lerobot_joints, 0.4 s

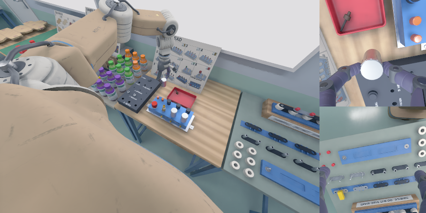R joints 133 3 137 76 52 52 102, 452 -432 275, 0 0 -100, 0 100 0, 126, tips 0 -74 146, 0 74 147. L joints 94 37 -111 60 -75 12 117, 473 408 85, 0 0 -100, -100 -5 0, 26, tips 0 20 145, 0 -22 146. Torso joints 605. Base. Head 44 55. Camera 70 51 573, 41 40 -82, 70 -72 0
{"right_j1.pos": 132.6, "right_j2.pos": 2.7, "right_j3.pos": 136.6, "right_j4.pos": 75.7, "right_j5.pos": 52.2, "right_j6.pos": 52.1, "right_j7.pos": 101.6, "right_grip.pos": 100, "right_thumb_x.pos": 0.0, "right_thumb_y.pos": -74.4, "right_thumb_z.pos": 146.1, "right_index_x.pos": 0.0, "right_index_y.pos": 73.6, "right_index_z.pos": 146.7, "left_j1.pos": 94.3, "left_j2.pos": 37.2, "left_j3.pos": -111.1, "left_j4.pos": 59.8, "left_j5.pos": -74.9, "left_j6.pos": 11.8, "left_j7.pos": 116.6, "left_grip.pos": 20, "left_thumb_x.pos": 0.0, "left_thumb_y.pos": 20.3, "left_thumb_z.pos": 144.9, "left_index_x.pos": 0.0, "left_index_y.pos": -22.0, "left_index_z.pos": 145.7, "t1.pos": 604.6, "forward.pos": 0.0, "left.pos": 0.0, "turn_left.pos": 0.0, "pan.pos": 44.1, "tilt.pos": 55.1}

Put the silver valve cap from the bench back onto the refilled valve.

{"right_j1.pos": 132.3, "right_j2.pos": 2.6, "right_j3.pos": 136.5, "right_j4.pos": 76.0, "right_j5.pos": 52.1, "right_j6.pos": 51.6, "right_j7.pos": 101.5, "right_grip.pos": 100, "right_thumb_x.pos": 0.0, "right_thumb_y.pos": -74.4, "right_thumb_z.pos": 146.1, "right_index_x.pos": 0.0, "right_index_y.pos": 73.6, "right_index_z.pos": 146.8, "left_j1.pos": 105.9, "left_j2.pos": 41.0, "left_j3.pos": -117.8, "left_j4.pos": 79.5, "left_j5.pos": -74.8, "left_j6.pos": 14.4, "left_j7.pos": 130.6, "left_grip.pos": 9, "left_thumb_x.pos": 0.0, "left_thumb_y.pos": -14.0, "left_thumb_z.pos": 125.9, "left_index_x.pos": 0.0, "left_index_y.pos": 27.8, "left_index_z.pos": 112.8, "t1.pos": 606.8, "forward.pos": 0.0, "left.pos": 0.0, "turn_left.pos": 0.0, "pan.pos": 44.0, "tilt.pos": 55.1}
